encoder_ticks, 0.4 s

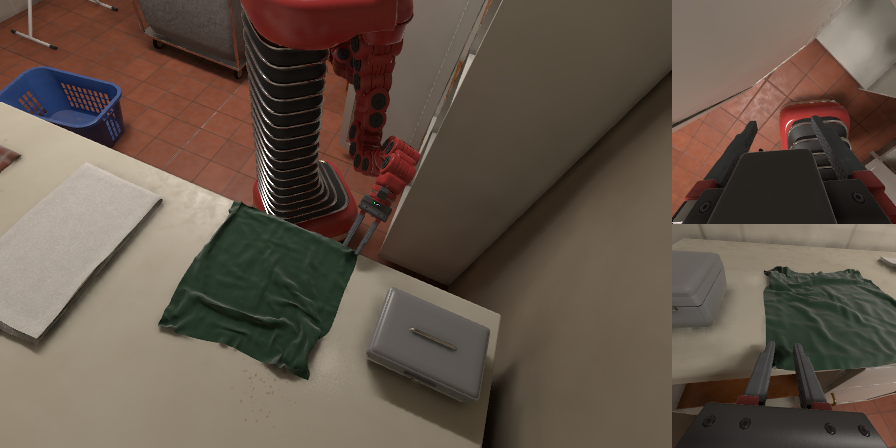R joints 95 10 8 32 -27 -38 -154, -153 -680 937, -69 -50 -52, -58 81 0, 26. L joints -5 4 -34 36 -88 -38 -50, 407 169 697, 0 0 -100, 0 -100 0, 80. Torso joints 568. Camera -451 -1032 1750, 29 45 -84, 92 -38 12
3127,2162,2140,2415,1742,1621,291,26,1986,2097,1657,2455,1045,1613,1482,80,568

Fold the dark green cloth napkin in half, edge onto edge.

3150,2158,2127,2408,1753,1636,290,26,1986,2097,1657,2455,1045,1613,1481,80,568
